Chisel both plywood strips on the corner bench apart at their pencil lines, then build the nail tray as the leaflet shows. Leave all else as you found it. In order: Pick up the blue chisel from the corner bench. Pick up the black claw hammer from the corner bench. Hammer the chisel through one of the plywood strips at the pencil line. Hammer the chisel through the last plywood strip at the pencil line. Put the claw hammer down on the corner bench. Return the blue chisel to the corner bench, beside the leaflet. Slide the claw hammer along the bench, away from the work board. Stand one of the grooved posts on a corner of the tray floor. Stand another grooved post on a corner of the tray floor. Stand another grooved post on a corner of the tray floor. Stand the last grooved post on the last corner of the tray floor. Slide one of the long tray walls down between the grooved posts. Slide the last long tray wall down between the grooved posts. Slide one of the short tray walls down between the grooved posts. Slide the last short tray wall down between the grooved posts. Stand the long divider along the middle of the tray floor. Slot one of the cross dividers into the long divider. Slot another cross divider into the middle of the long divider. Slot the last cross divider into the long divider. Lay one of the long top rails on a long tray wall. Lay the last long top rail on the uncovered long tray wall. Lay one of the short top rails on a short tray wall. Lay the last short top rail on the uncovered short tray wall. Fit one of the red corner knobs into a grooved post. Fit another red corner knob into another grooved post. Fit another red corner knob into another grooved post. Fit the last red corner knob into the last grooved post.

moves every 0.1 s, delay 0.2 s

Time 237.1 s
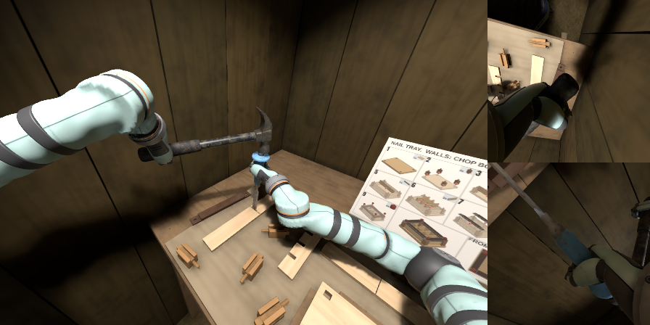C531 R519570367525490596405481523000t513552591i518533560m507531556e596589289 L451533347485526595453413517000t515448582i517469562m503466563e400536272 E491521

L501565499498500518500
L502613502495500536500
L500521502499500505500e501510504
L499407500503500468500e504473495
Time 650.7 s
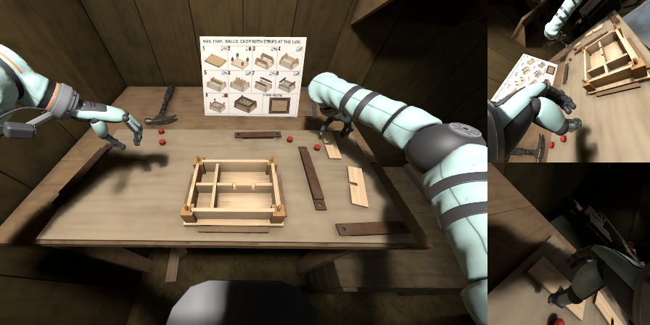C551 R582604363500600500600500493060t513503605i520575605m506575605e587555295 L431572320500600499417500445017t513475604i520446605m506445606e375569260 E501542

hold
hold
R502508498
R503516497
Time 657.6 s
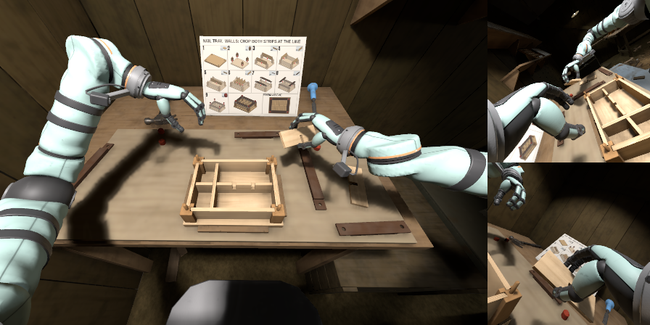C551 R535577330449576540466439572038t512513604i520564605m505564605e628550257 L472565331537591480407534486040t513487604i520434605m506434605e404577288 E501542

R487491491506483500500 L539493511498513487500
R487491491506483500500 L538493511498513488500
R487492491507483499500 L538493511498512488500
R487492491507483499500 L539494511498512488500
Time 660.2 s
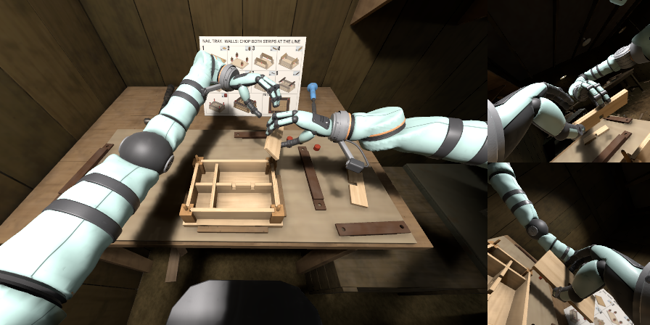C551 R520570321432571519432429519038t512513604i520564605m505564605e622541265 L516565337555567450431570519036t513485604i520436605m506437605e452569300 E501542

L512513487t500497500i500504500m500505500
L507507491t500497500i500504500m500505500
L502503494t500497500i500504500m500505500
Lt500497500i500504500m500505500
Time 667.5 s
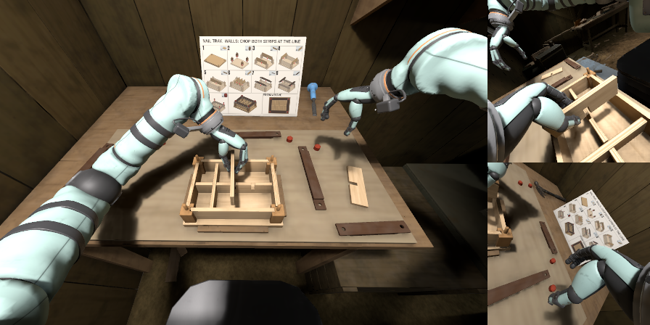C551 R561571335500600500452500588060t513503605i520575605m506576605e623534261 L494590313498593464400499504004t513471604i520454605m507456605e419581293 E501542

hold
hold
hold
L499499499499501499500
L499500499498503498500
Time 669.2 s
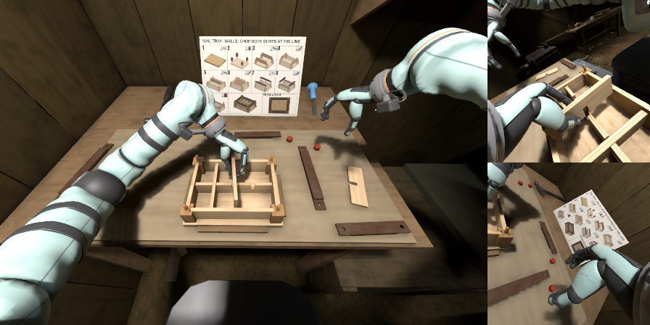C551 R562571335500600500452500588060t513503605i520575605m506576605e623534261 L494594313496593463400500510004t513471604i520454605m501457604e421583292 E501542

L498502499
L499502499t499481493i498508497m503510494
hold
L499500499
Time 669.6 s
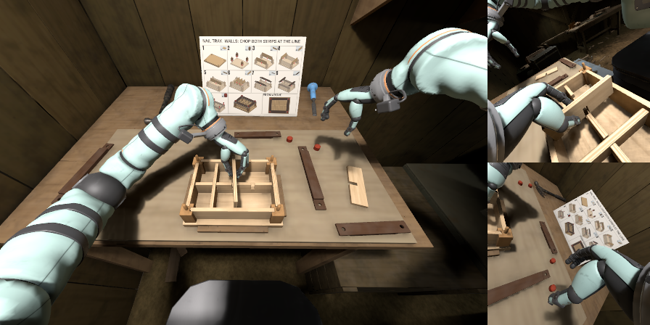C551 R561571335500600500452500588060t513503605i520575605m506576605e623534261 L494596313497593464400500510004t513471604i520454605m501457605e421584292 E501542

hold
hold
Lt498481493
hold
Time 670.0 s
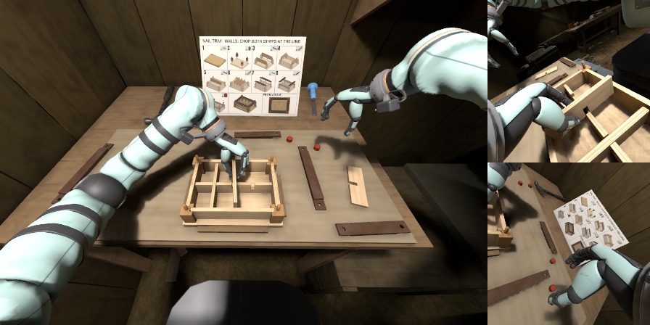C551 R561571335500600500452500588060t513503605i520575605m506576605e623534261 L494596313497593464400500510004t513472604i519454605m502457605e421585292 E501542

hold
L500499499499502499500
L499501499498506496500
L499502499498507496500e507505499
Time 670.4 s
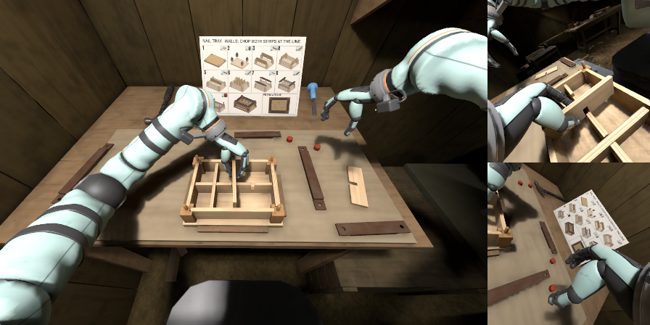C551 R562571335500600500452500588060t513503605i520575605m506576605e623534261 L495596313497593463401502512004t512472605i519454605m502457605e421585292 E501542

L499503498t497481492
L499504498
L498503499
L499502500
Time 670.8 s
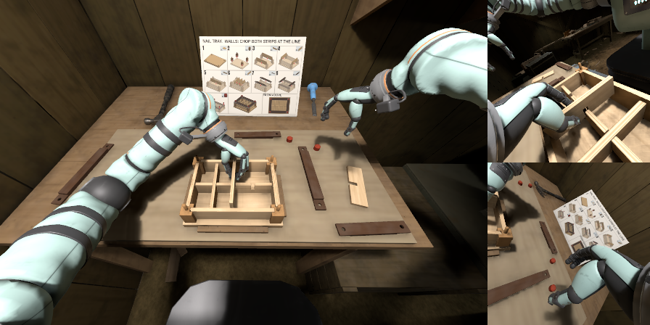C551 R561571335500600500452500588060t513503605i520575605m506576605e623534261 L494598313498592462402504517004t511472604i519454605m502456605e423587291 E501542

L501501500
L501501499
L500500498
L499500497
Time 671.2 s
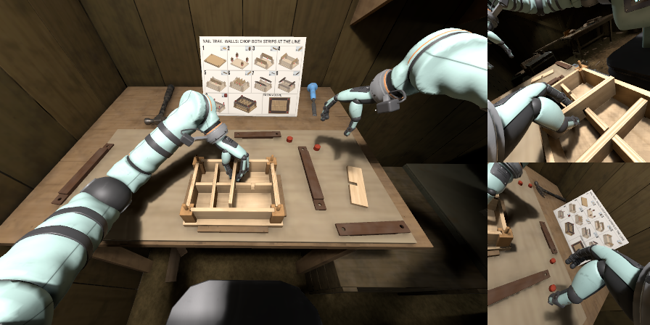C551 R562571335500600500452500588060t513503605i520575605m506576605e623534261 L495599313498592462402504517004t511472604i519454605m502456605e423587291 E501542

L497500498
L497501499
L499502499
L500503499
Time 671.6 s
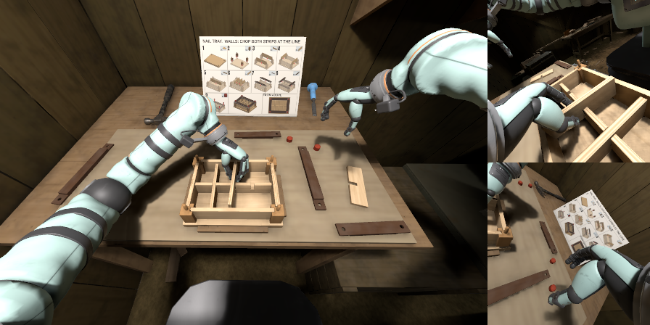C551 R561571335500600500452500588060t513503605i520575605m506576605e623534261 L494600313498592462402504517004t511471604i519454605m502456605e423588291 E501542

L500503499
L499502499
L499502499
L499503499
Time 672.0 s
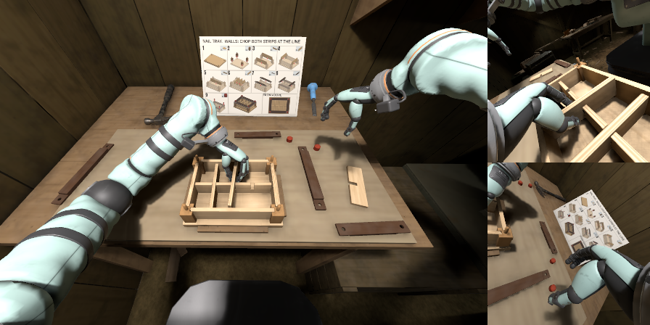C551 R561571335500600500452500588060t513503605i520575605m506576605e623534261 L494602313498592462402504517004t511471604i519454605m502456605e423589290 E501542

L499504499
L499503499
L499503499
hold
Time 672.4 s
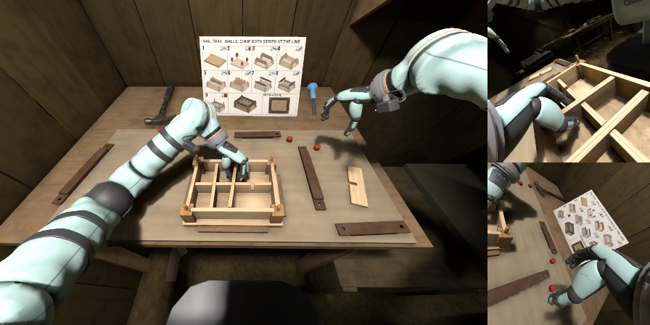C551 R561571335500600500452500588060t513503605i520575605m506576605e623534261 L494604313498592462402504517004t511471604i519454605m502456605e423590289 E501542

hold
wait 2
L499499499500498500500
L498499499500496500500
L498499499500496500500
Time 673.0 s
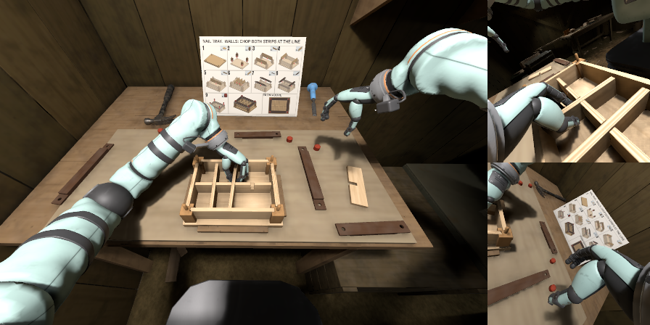C551 R561571335500600500452500588060t513503605i520575605m506576605e623534261 L494605313498592462401504516004t511472604i519454605m502456605e423590289 E501542

hold
hold
R502502497500497500500 Lt498486495i499506498m502509495
R506507495500494500500 Lt499495499i500502500m501503499
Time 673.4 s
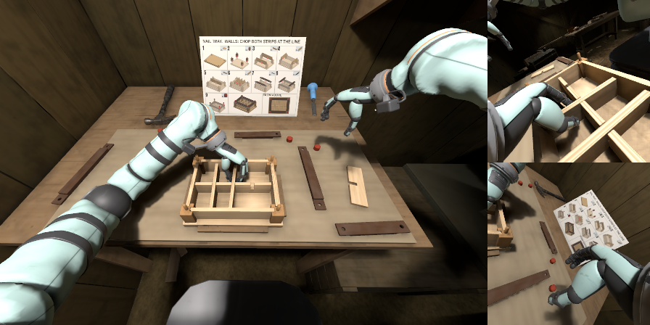C551 R561571335500600500452500588060t513503605i520575605m506576605e623534261 L494605313499592462401504512004t511471604i519454605m502456605e422591288 E501542

R513514491500490500500 Lt500501500i500499500m499500500
R517520487500485500500 L499498499t500501500i500499500m498499500
R520523486500483500500 L499494499t500502500i500498500m499498500
R522525486500482500500 L499487499t500502500i500497500m500498500
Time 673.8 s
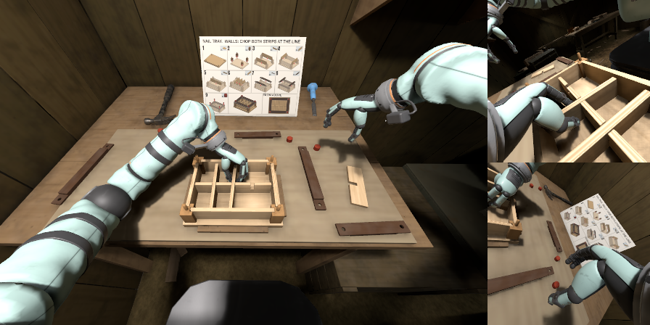C551 R568579331500600500436500577060t513503605i520575605m506576605e626536256 L494604313499592462401504512008t511474605i519453606m502454605e422591289 E501542

R522526485500482500500 L499477499t500504500i500494500m500493500
R521526485500482500500 L498468499t501503500m501493500e499483510
R522525485499481500500 L491467499501498500500t501501500i500496500m502494500e493483507
R521525485499481500500 L481469500503494501500t501499500e482484502
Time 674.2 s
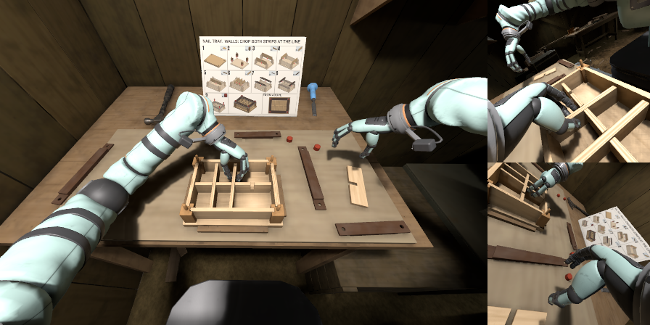C551 R577590326499600500420499560060t513503605i520575605m506576605e630539248 L494596313499592462401504512016t511477605i519448606m502449605e421586291 E501542

R520524485500482499500 L466475502505490502500t501499500m502499500e470487495
R518522486500484499500 L455481503507486502500t501499500e461490487
R513516490500488499500 L449484503508484503500m501500500e457491481
R508509493500492500500 L447485503508484503500e459490478
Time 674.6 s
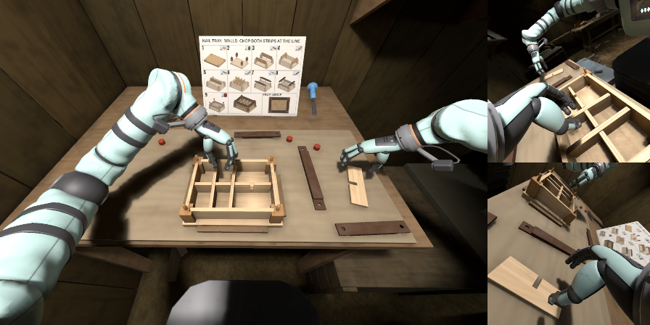C551 R586601320499600500407499536060t513503605i520575605m506576605e631542246 L481585315502595470400502497017t512476605i519446606m504446605e408580289 E501542

R504504496500496500500 L448486503508484503500e461490475
L448486503508484504500e464489474
L448485503508483504500e467489472
L448485504508483504500e471490471
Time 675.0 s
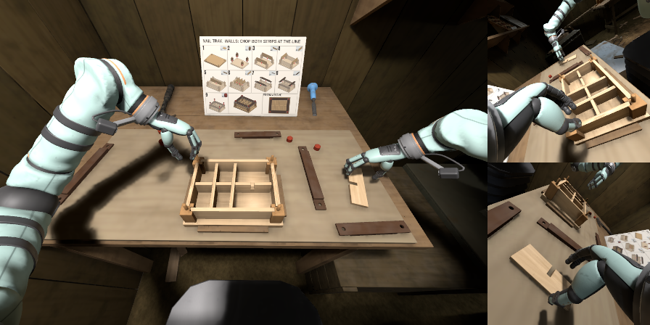C551 R589604318499600500404499529060t513503605i520575605m506576605e631544246 L458579317504598483404499473017t512476605i519446606m505446605e390576278 E501542

L450486503508484504500e475491472
L454488503508485503500
L465491502506489503500
L478493501503493502500
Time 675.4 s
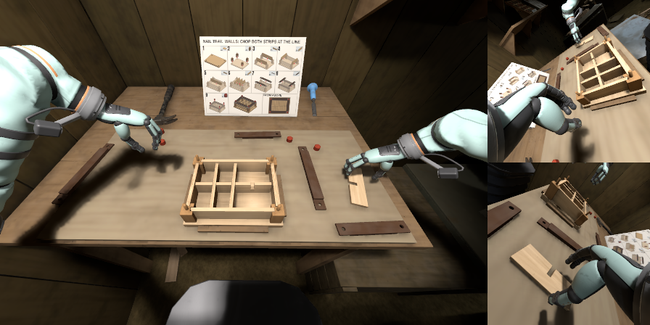C551 R589604318499600500404499529060t513503605i520575605m506576605e631544246 L437573319502600496413500450017t512476605i519446606m505446605e379572265 E501542

L490496500501497501500
L497498500
hold
hold
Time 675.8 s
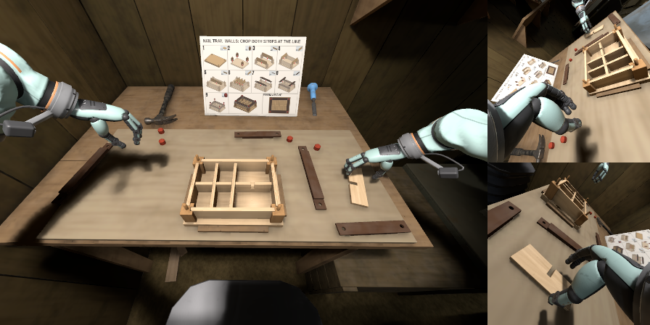C551 R589604318499600500404500529060t513503605i520575605m506576605e631544246 L431572320501600499417500445017t512476605i519446606m505446605e376570262 E501542

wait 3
R501499499 L500499499
hold
hold
R500498499 L500499499
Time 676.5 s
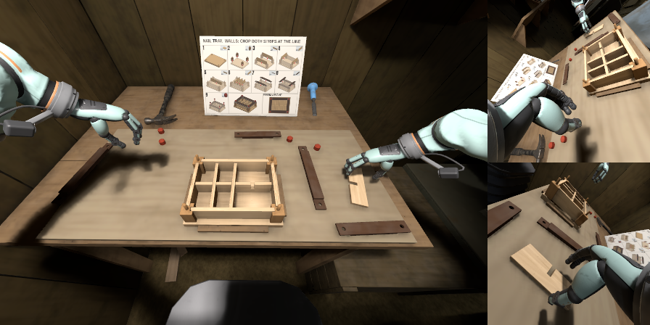C551 R589604318499600500404500529060t513503605i520575605m506576605e631544246 L431572320500600499417500445017t512476605i519446606m505446605e376570262 E501542

hold
R500500499
R500507499500500499500
R499515499
R499515499
R500511499
